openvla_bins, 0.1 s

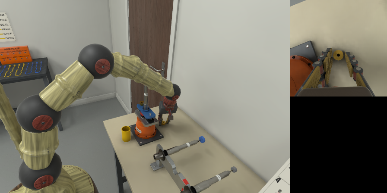R 117 154 1027, -6 64 77, 99 -4 11, 34. Camera 1506, 2 -86 -51

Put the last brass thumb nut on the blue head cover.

128 128 128 128 128 128 66
